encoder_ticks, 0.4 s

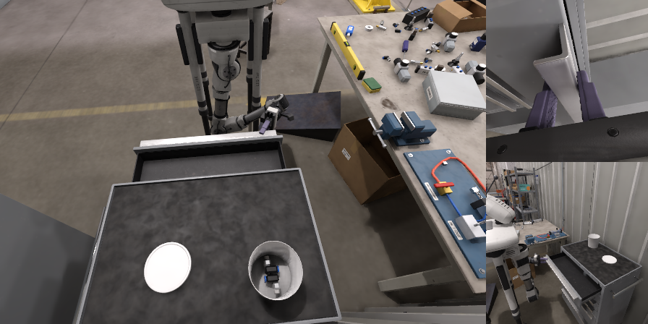R joints -103 -17 24 140 82 112 143, 493 131 64, 85 -53 0, 0 0 100, 24. Torso joints 617. Camera 1127 2 819, -55 4 -83, 9 100 -2
871,1859,2320,3638,2981,3322,3671,24,617

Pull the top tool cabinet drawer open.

950,1863,2159,3653,2898,3360,3651,0,617
